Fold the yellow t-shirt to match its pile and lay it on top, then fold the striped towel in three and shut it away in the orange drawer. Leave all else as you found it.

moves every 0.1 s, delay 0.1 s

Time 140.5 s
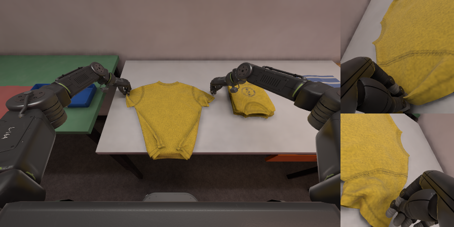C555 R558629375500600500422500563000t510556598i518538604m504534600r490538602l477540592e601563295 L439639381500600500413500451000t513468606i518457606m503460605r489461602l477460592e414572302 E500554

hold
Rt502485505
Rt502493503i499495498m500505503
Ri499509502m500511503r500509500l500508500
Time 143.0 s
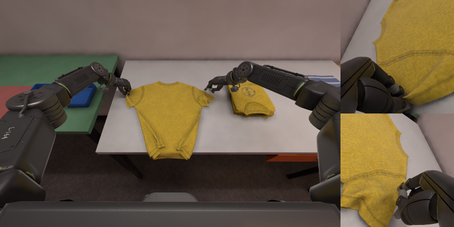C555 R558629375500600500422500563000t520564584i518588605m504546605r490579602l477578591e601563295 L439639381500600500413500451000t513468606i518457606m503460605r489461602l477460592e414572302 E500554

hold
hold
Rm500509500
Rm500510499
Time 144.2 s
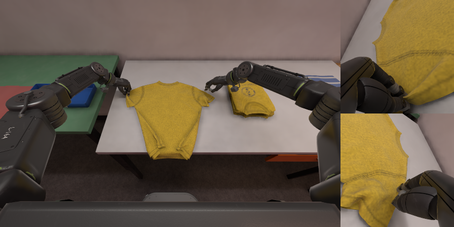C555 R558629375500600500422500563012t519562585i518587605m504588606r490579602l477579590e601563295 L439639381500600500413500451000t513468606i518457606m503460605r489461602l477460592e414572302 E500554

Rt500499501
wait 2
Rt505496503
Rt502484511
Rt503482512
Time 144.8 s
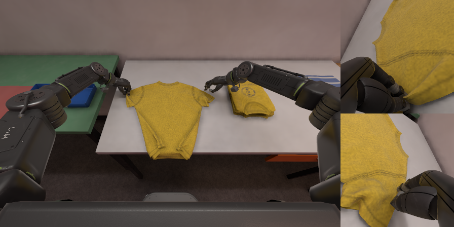C555 R558629375500600500422500563019t522557590i518587605m504590605r490579602l477579590e601563295 L439639381500600500413500451000t513468606i518457606m503460605r489461602l477460592e414572302 E500554

Rt502480511
Rt500473511
Rt498462509
Rt497462505
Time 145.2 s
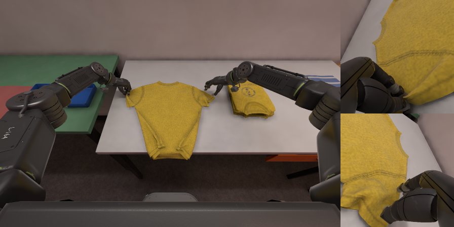C555 R558629375500600500422500563050t522526605i518587605m504590605r490579602l477579590e601563295 L439639381500600500413500451000t513467606i518457606m503460605r489461602l477460592e414572302 E500554

Rt494464498
Rt495476496
hold
hold
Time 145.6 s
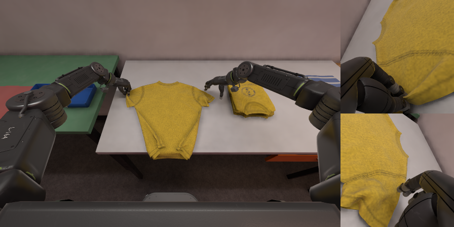C555 R558629375500600500422500563081t517491604i518587605m504590605r490579602l477579590e601563295 L439639381500600500413500451000t513467606i518457606m503460605r489461602l477460592e414572302 E500554

Rt496509501i500495501m500494500r500494500l500495501 L503493498502501500500
Rt496516501i500489500m500488500r500489500 L505486498503501500500
Rt497516501i500490500m500488500r500495500l500495501 L508480498504502500500
Rt499512500i500494499m500488500r500495500l499498500 L509478499504502500500
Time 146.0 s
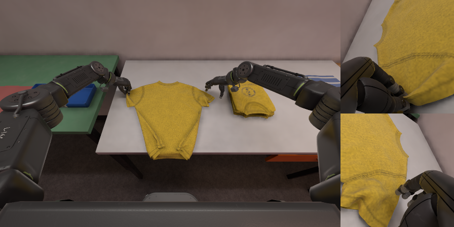C555 R558629375500600500422500563062t513503605i518577606m504579605r490571602l478571593e601563295 L441635380500600503412501452000t514467606i518456606m503460605r489461602l477460592e411570300 E500554

Rt500505500i500493499m500489500l499500499 L510479498504502500500
Rt500504500i500496500m500495500l499501499 L511480498504502500500
Ri500496500m500495500l499502498 L512481498505502500500
Rt500504500i500498500m500499500 L512482497504502500500e495489499
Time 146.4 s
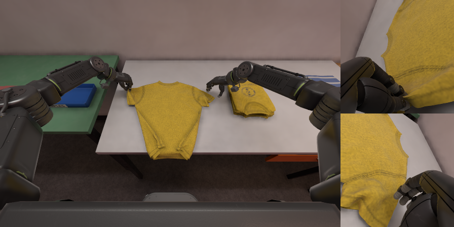C555 R558629375500600500422500563049t513509605i518571605m504570605r490569602l477569593e601563295 L445628381500600508411503455000t514467606i518456606m503460605r489461602l477460592e407566299 E500554

Rt501518497i500491499m500495499 L513481497505504501500
Rt500502500i500499500m500499500 L515481497505505501500i495530482
Rt500496500i500499500 L517481498505506501500
Rt499491501 L519481497505507501500
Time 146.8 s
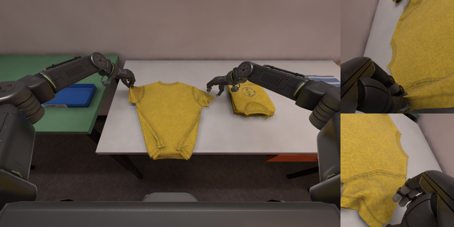C555 R558629375500600500422500563040t513515604i518568605m504568605r490569602l476570591e601563295 L450622380499599514409505459000t514467606i519456606m503460605r489461602l477460592e405562299 E500554

L520481497505507501500
L521481497505507501500
L521482498505506501500
L522483498506507501500
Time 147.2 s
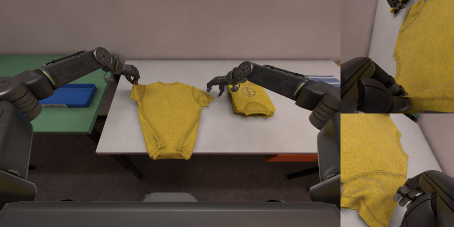C555 R558629375500600500422500563044t513511605i518568605m504568605r490569602l476571591e601563295 L457616380499598520406506468000t514467606i519456606m503460605r489461602l477460592e406560299 E500554

L523486498506507501500
L524488498506507501500e509494507
L524491498505507501500
L524493497505507501500
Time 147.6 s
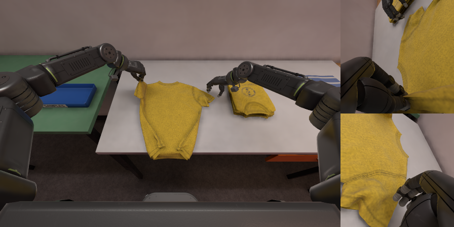C555 R558629375500600500422500563044t513511605i518568605m504568605r490569602l476571591e601563295 L465611380499596527403506476000t514467606i519456606m503460605r489461602l477460592e408557301 E500554

L524497497505507501500
L525500497505507502500
L526503498505507503500
L527505498505507503500
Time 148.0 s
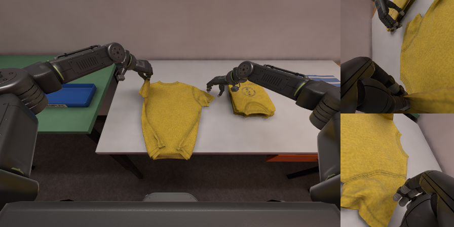C555 R558629375500600500422500563044t513511605i518568605m504568605r490569602l476571591e601563295 L474611380500595533401505485000t514467606i519456606m503461605r489461602l477460592e412557303 E500554

L528507498505508503500
L529508497505508503500e520503509
L528510497505508503500
L527510498505507503500
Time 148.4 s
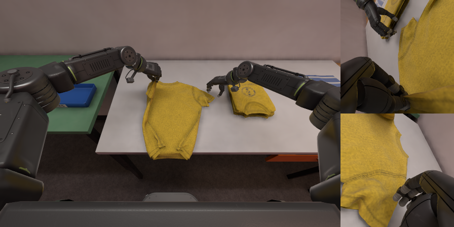C555 R558629375500600500422500563044t513511605i518568605m504568605r490569602l476571591e601563295 L484614380499592538400502495000t515467606i519456606m503461604r489461602l477460592e418558306 E500554

L525511498505507502500
L524511498505507502500
L522512497505506502500
L521513497504505502500
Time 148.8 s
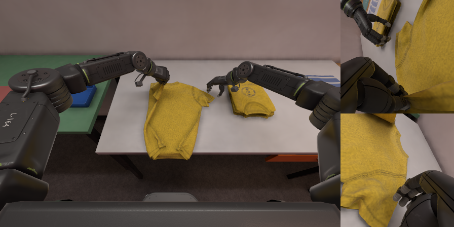C555 R558629375500600500422500563044t513511605i518568605m504568605r490569602l476571591e601563295 L493618380500590543400499503000t515466606i519456606m503461604r489461602l477460592e424561308 E500554

L520515497503504502500
L519517498502504502500
L518520498502504502500
L518521498502504502500e523512503
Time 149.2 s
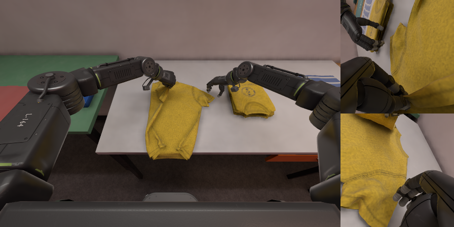C555 R558629375500600500422500563044t513511605i518568605m504568605r490569602l476571591e601563295 L500625380500589546400496508000t515466606i519456606m503461604r489461602l477460592e430565309 E500554

L516522498502504502500e522512501
L514521498502503502500
L509515498502502501500
hold
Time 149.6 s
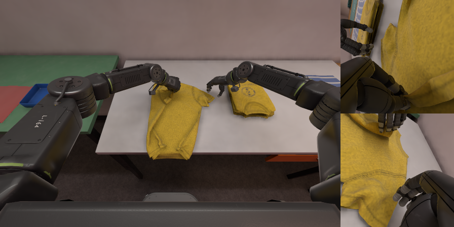C555 R558629375500600500422500563044t513511605i518568605m504568605r490569602l476571591e601563295 L505632380500588548401493512000t515466606i519456606m503461604r489461602l477460592e437569310 E500554

hold
hold
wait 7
Lt505455468i495529483m501509494l500499500
Lt502470483i497516492m501500498r499492501l498494501
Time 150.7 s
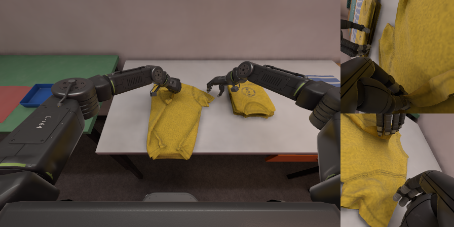C555 R558629375500600500422500563044t513511605i518568605m504568605r490569602l476571591e601563295 L505633380500588548401493512000t515466606i519455606m503461604r489461602l477460592e437569310 E500554

Lt499500497i499494500m500484501r499483501l498482501
Lt497518500i499483500m499482501r500478500l500477500
Lt497521499i498483498m500484500r501486500
Lt498520500i498485498m500487500r501491499
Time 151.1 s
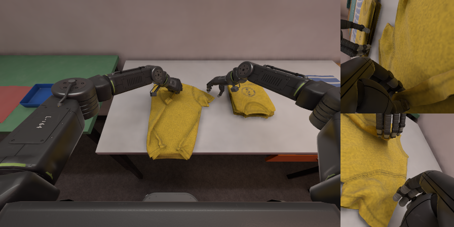C555 R558629375500600500422500563044t513511605i518568605m504568605r490569602l476571591e601563295 L505633380500588548401493512022t513477605i518442606m503444605r489441603l476439592e437569310 E500554

Lt500508499i499494499m500493500r501495499l501496499
Lt500501500i500499500
Lr500498500
hold
hold
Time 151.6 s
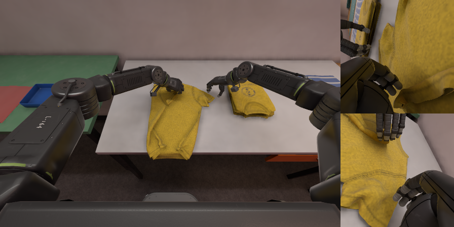C555 R558629375500600500422500563044t513511605i518568605m504568605r490569602l476571591e601563295 L505633380500588548401493512035t512484604i518437605m503437605r490436602l476435592e437569310 E500554

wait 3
R499500498 L501491498499500500500
R498502497 L503483498498500500500
R498503497 L503477498498500500500
R497504497 L502478497497500500500
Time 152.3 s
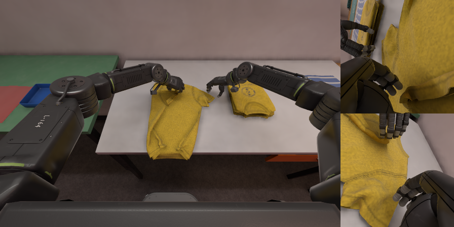C555 R558630375500600500422500563044t513511605i518568605m504568605r490569602l476571591e601563295 L506628380500588547401494512035t512484604i518437605m503437605r490436602l476435592e437567310 E500554

R497504497 L501479498
R498504498 L500482498497499500500
R499503498 L498483497496495499500
R499503499 L496484496494491498500
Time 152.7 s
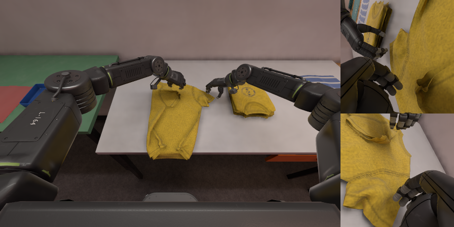C555 R557632374500600500422500563044t513511605i518568605m504568605r490569602l476571591e601564295 L507622379499590543401494511035t512484604i518437605m503437605r490436602l476435592e436563311 E500554

R499503499 L493486494493487497500e491486500
R499504499e496501503 L490486492492486496500e489484500
R499504498 L486486490492486496500
R499503498 L481486488492486497500
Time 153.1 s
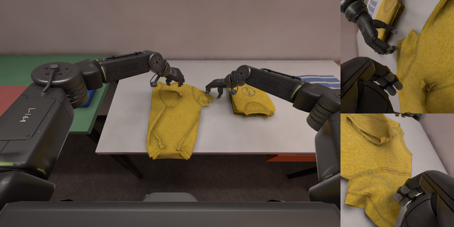C555 R557633374500600500422500563044t513511605i518568605m504568605r490569602l476571591e600564295 L504617377497594535400499495035t512484604i518437605m503437605r490436602l476435592e432557310 E500554

R499503498 L477486485492486497500
R499503499 L473487483492486497500
R499504499 L470487482492486497500
R499504499 L467488480492486497500
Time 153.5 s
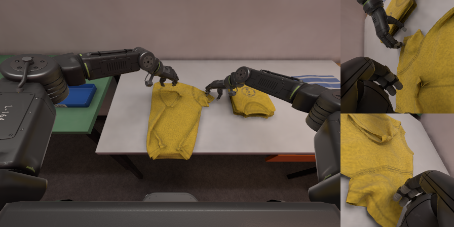C555 R557635374500600500422500563044t513511605i518568605m504568605r490569602l476571591e600565295 L495613371495597525403501478035t512484604i518437605m503437605r490436602l476435592e422551308 E500554

R499504499 L463489478492486497500
R499504499 L460490476492486497500e463485481
R499503499 L457491475492486497500e462487478
R500503499 L454491474492486497500e462488475
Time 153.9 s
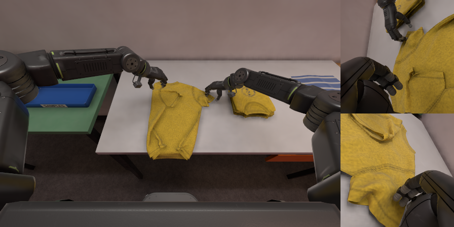C555 R557637374500600500422500563044t513511605i518568605m504568605r490569602l476571591e600567296 L482609363496599516408502461035t512484604i518437605m503437605r490436602l476435592e408546301 E500554

R500503499 L451493472491486497500
R500503498 L449494471491486497500
R499503498 L446495469491486497500
R499503499 L447495469492487497500
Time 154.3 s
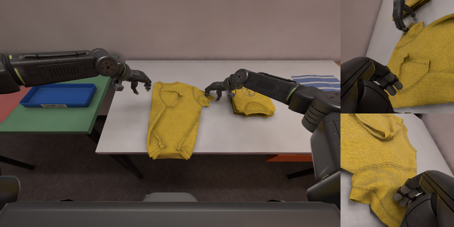C555 R557638374500600500422500563044t513511605i518568605m504568605r490569602l476571591e599567296 L465607353498600505416501445035t512484604i518437605m503437605r490436602l476435592e394543289 E500554

L462497477495491498500
R500501499
hold
hold
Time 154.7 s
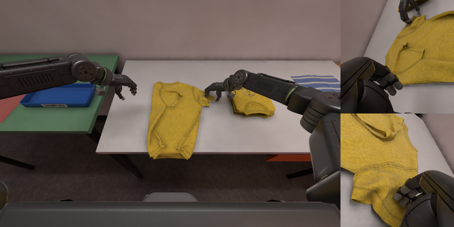C555 R557638375500600500422500563044t513511605i518568605m504568605r490569602l476571591e599568296 L455606348500600501421501438035t512484604i518437605m503437605r490436602l476435592e387544282 E500554

Ri500501500
hold
Rm499500500
Rt500505500i500495500m499495500r500495500l500494500
R499500500m500495500
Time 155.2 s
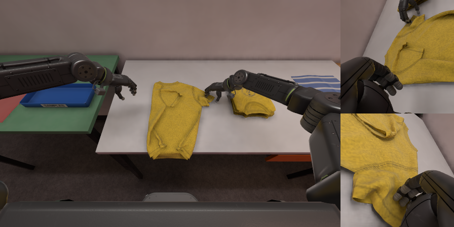C555 R557638375500600500422500563043t513511605i518567605m503567605r490568602l476569591e599568296 L455606348500600501421500439035t512484604i518437605m503437605r490436602l476435592e387544282 E500554

R498500501t500505500i500495500m500495500r500495500l500494500
Rt500504500i500495500m500495500r500495500l501494500
R498500500t500504500i500495500m500495500r500495500l501494500
R498500500t500504500i500495500m500496500r500495500l500494500
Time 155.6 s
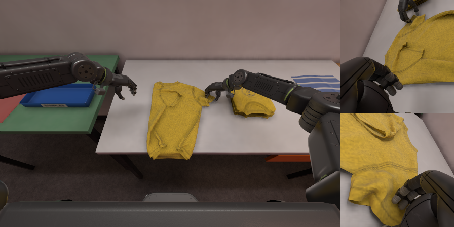C555 R557638375500600500422500563031t513517605i518561605m503561605r490561602l477561591e599568297 L455606348500600501421500439035t512484604i518437605m503437605r490436602l476435592e387544282 E500554

Rt500504500i500495500m500496500r500495500l500495500
Rt500505500i500495500m500496500r500495500l500495500
Rt500505500i500495500m500496500r500495500l500495500
R500501499t500505500i500495500m500496500r500495500l500495500
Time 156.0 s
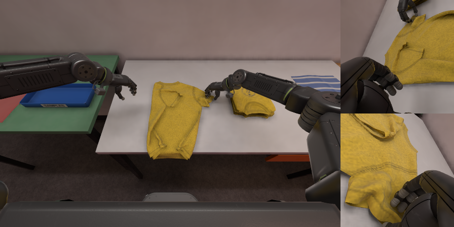C555 R556638375500600500422500563021t513522605i518555605m503556605r490555602l477554591e598568297 L455606348500600501421500439035t512484604i518437605m503437605r490436602l476435592e387544282 E500554

Rt500505500i500495500m500496500r500495500l500496500
Rt500505500i500495500m500496500r500495500l500496500
Rt500506500i500495500m500496501r500494500l500495500
Rt500506500i500495500m500496501r500494500
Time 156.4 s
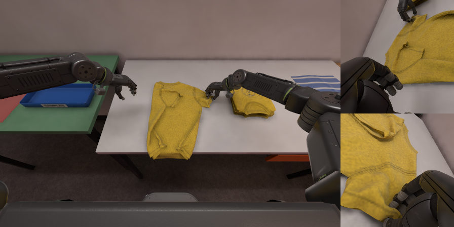C555 R556638376500600500422500563010t513528605i518549605m503551605r490549602l477549592e598568297 L455606348500600501421500439035t512484604i518437605m503437605r490436602l476435592e387544282 E500554

Rt500506500i500495500m500495500r500494500l500495500
Rt500506500i500495500m500495500r500494500l500495500
Rt500507500i500494500m500495500r500494500l500495500
Rt500508499i500494499m500495500r500494499l501495500
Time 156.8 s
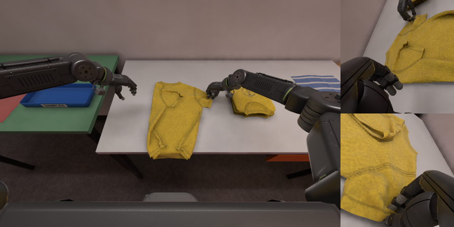C555 R556638376500600500422500563001t512532606i518545606m503546606r489542603l476543592e598568297 L455606348500600501421500439035t512484604i518437605m503437605r490436602l476435592e387544282 E500554

Rt500509498i500493498m500494499
Rt500505498i500497499m500494499
Rt501517495i499491497m501496498r500499500
Rt504535484i498483492m501492495
Rt507548469i497474486m501488492
